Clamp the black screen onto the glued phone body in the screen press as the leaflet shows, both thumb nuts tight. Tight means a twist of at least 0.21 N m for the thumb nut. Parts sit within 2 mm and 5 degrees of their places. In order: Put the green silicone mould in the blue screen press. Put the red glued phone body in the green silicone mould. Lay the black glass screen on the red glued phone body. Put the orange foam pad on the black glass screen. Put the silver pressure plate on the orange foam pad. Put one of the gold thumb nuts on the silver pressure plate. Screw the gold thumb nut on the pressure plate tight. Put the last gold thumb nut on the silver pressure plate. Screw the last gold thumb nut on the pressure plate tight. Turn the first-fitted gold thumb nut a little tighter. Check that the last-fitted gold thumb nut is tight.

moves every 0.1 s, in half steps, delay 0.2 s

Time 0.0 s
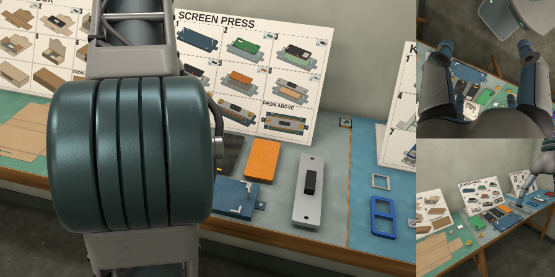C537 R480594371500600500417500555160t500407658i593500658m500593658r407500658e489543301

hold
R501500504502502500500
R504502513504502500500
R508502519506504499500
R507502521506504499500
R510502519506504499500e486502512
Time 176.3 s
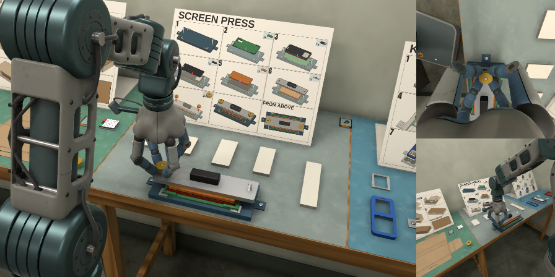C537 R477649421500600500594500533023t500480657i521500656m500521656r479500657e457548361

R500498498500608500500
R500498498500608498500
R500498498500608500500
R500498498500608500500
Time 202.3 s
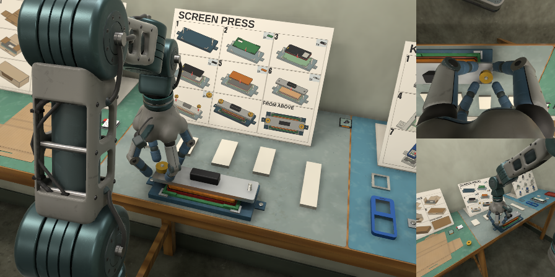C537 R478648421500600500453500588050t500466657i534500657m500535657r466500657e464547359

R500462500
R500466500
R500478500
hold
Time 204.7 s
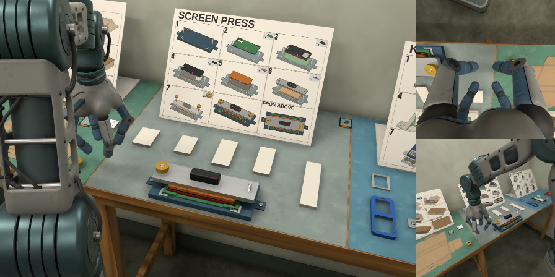C537 R440641432501600500450501587048t500467658i533500658m500533658r466500658e445550366

R448526514t500501500i499500500m500499500r501500500
R462528511502498500500
R477528509
R487528504
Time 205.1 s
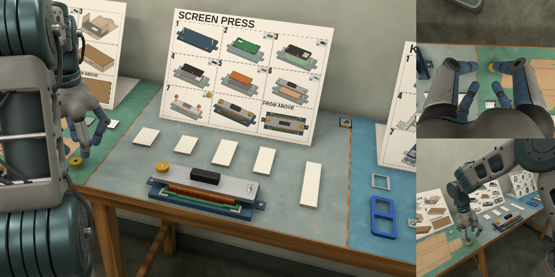C537 R427646435500600499449501586047t500467658i533500658m500533658r467500658e439553371

R490526501
R494516499
R498506500
hold
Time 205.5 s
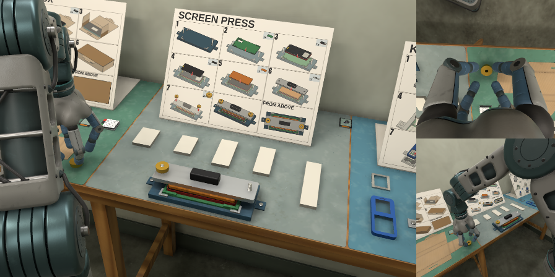C537 R424652436500600500449500586046t500467658i533500658m500532658r467500658e438554373

hold
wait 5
R500510500t500501500i499500500m500499500r501500500
R500520502500502500500r502500499
R500524502t500505498i494500498m500494498r507500498
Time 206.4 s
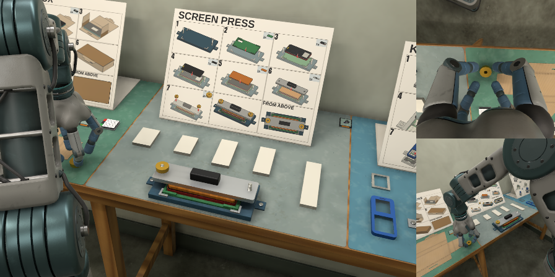C537 R424653436500600500449500586046t500468658i533500658m500532658r467500658e438554373

R498522500500502500500t500501500i498500500m500499500r502500500
R498516498
R500510500
R500506500
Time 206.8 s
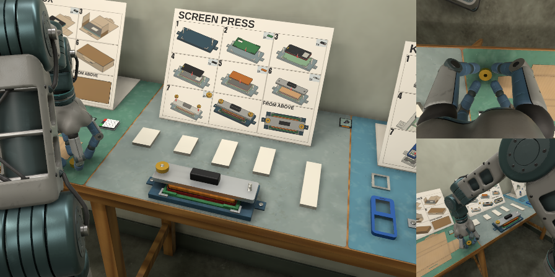C537 R424657436500600500450500587040t500470657i529500657m500529657r471500657e437556375

R500504500
R500502500
hold
hold
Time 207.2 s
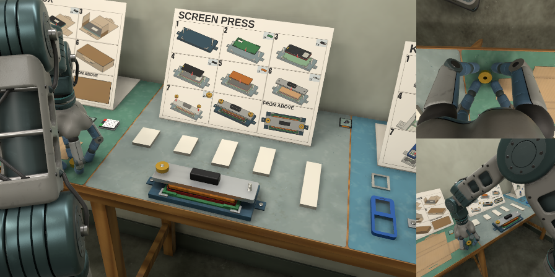C537 R424659436500600500450500587042t500469658i530500658m500530658r470500658e437556376

Rt500511500i489500500m500489500r510500500
Rt500504498i494500498m500495498r506500498
Rt500508497i489500496m500489496r512500496
Rt500510496i486500494m500485494r515500494
Rm500487495
Rt500507498
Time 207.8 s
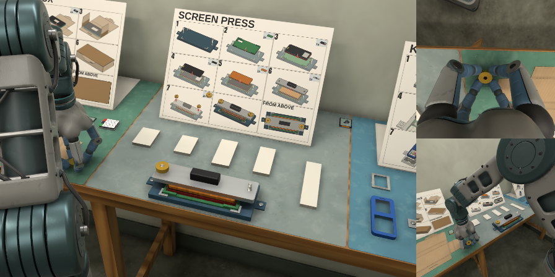C537 R424659436500600500450500587024t500478656i521500656m500521655r479500656e437556376

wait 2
R500498500
R500496500
R502494500
R502494500
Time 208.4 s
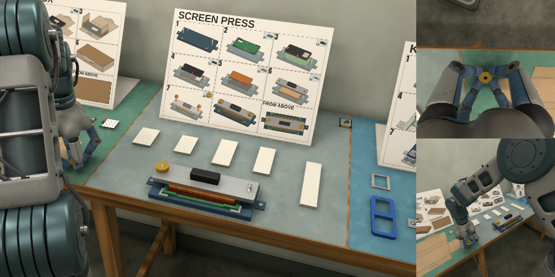C537 R424659436500600500450500587023t500478656i521500656m500520656r479500656e437556376

R500492500
R500488500
R500488498
R500490498
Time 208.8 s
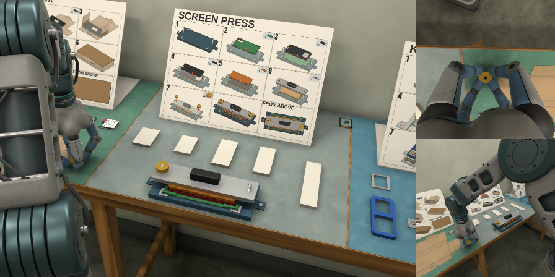C537 R424657436500600500450500587023t500478656i521500656m500520656r479500656e437555375

R500494498
R500496500
hold
hold
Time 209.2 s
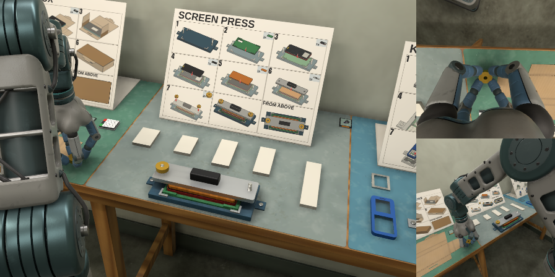C537 R424655436500600500450500587023t500478656i521500656m500520656r479500656e437555374

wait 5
R502486500500492500500
R506470499500484500500
R512464498500480500500
R519466494500478500500
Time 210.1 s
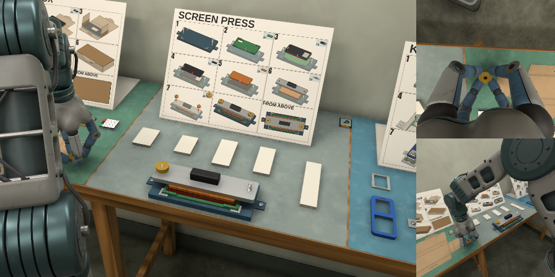C537 R424652436500600500445500584023t500478656i521500656m500520656r479500656e438554373

R525468493500476500500
R530470490500476500500
R538470489500476500500
R548470486498474500500e523486477
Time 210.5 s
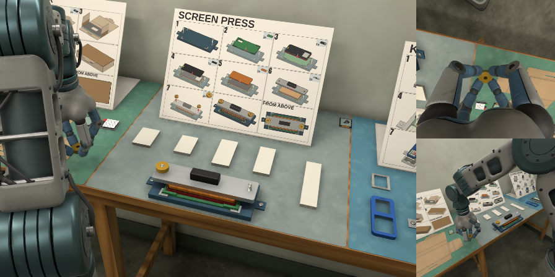C537 R429645434500600501432500573023t500478656i521500656m500520656r479500656e442551369

R565470482498472500500
R573472477500472500500
R582476476500472500500
R584482476500470500500
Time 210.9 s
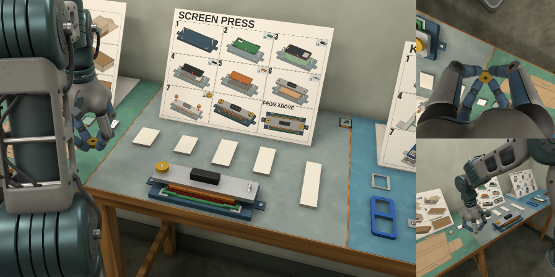C537 R442639430500600500418500557023t500478656i521500656m500520656r479500656e449548363

R590488477500470500500
R596492474498470500500
R602490472498470500500
R604488471500470498500i488500495m500491496r512500494
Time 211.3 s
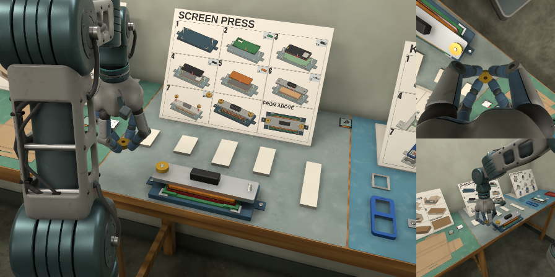C537 R462636425500600500407499538023t500478656i521500656m500520656r479500656e459546357

R605490469500470498500
R602494470500468500500
R600498474500468500500
R596500474500470498500
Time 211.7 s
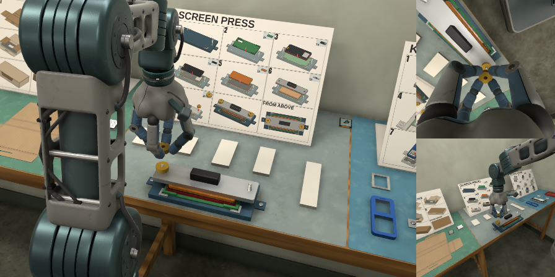C537 R484634419500600500401500515023t500478656i521500656m500520656r479500656e470546352

R594502473500470498500
R592504473500470500500
R586502472500472500500
R578500475500472498500
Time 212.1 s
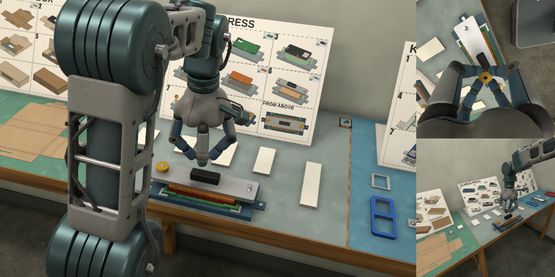C537 R504635413500600500400500492023t500478656i521500656m500520656r479500656e479546349

R563502482500472498500
R552504486500472500500
R542504489500474500500
R533504490500476498500
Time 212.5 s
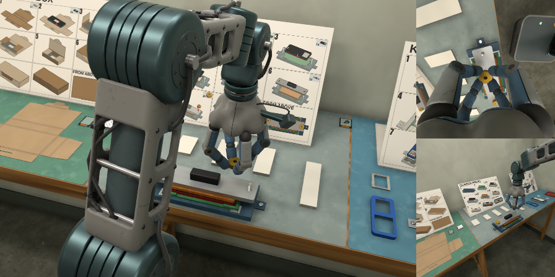C537 R519635409500600500404500471023t500478656i521500656m500520656r479500656e487547348

R525504493500476498500
R517506494500478500500
R508504497500486500500
hold
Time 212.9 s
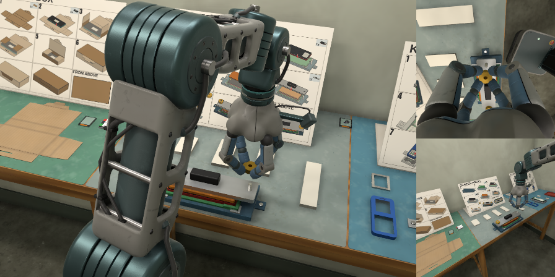C537 R525637407500600500411500455023t500478656i521500656m500520656r479500656e490548348

hold
hold
hold
hold
hold
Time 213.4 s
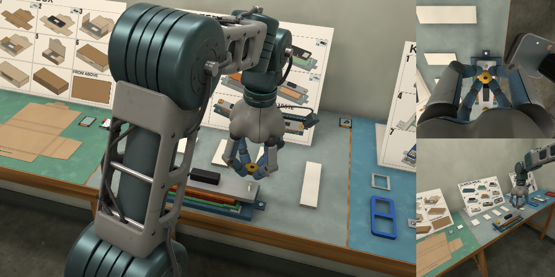C537 R525637407500600500412500453023t500478656i521500656m500520656r479500656e491548348

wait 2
R500508498
R500514498
R500516498
R500516498
R500516498
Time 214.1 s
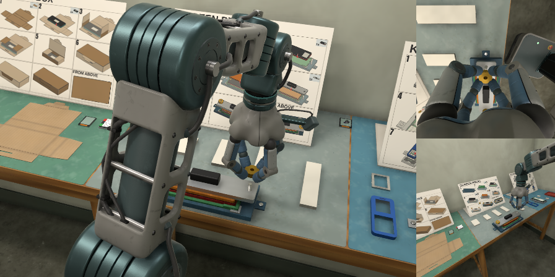C537 R525640406500600500412500453023t500478656i521500656m500520656r479500656e491549348

R502514498
R500508498
Ri488501494m500491497r512501494
R500500500
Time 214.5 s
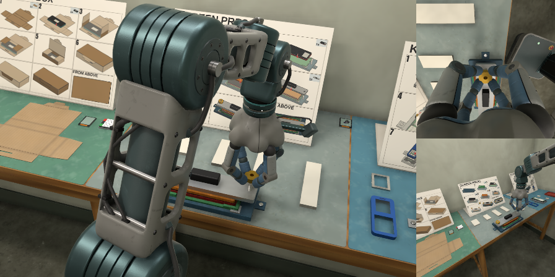C537 R525642406500600500412500453023t500478656i521500656m500520656r479500656e492549349

hold
hold
hold
hold
